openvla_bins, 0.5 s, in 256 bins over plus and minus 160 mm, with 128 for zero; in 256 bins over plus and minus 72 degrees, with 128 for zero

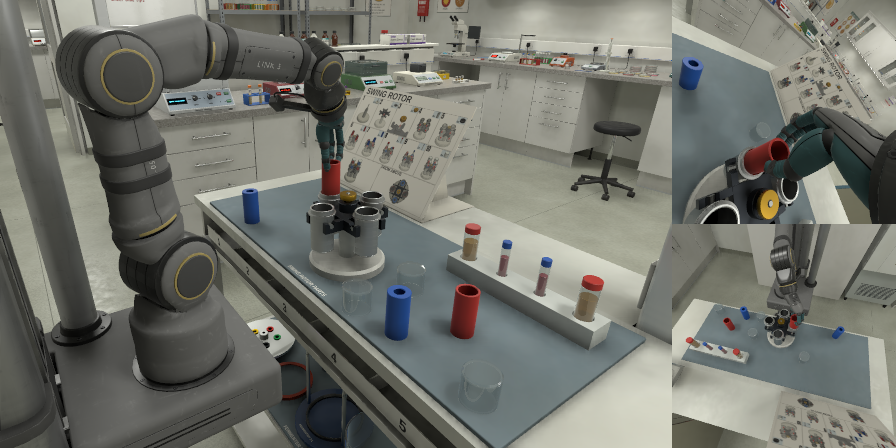R -11 -119 884, 0 91 41, 27 -40 88, 30, tips 13 18 105, 18 60 105, 4 60 105. Base. Camera 462, 1 -91 -42

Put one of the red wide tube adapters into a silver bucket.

128 155 141 128 128 128 46 128 122 129 128 132 129 128 130 129 128 128 128
